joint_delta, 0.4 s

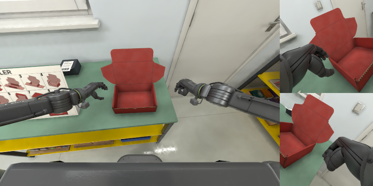R joints 51 78 -72 133 32 -34 63, 455 -199 920, 21 30 -93, 91 30 30, 0, tips 17 37 67, 14 40 104, 5 37 63, -8 34 56, -19 32 50. L joints 80 79 -108 133 11 -27 90, 448 184 912, 22 -38 -90, -92 23 -32, 40, tips 13 -13 104, 18 -65 105, 3 -65 106, -10 -66 102, -23 -67 92. Torso joints 703. Base. Head 0 54. Camera 128 -10 1362, 58 0 -81, 0 -100 -1

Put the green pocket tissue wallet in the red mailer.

R500502499498501504498500t500500500i500500501m500500500r500500500l500500501 L500497500500502498501501t500500500m500500500l500500500 B464591535
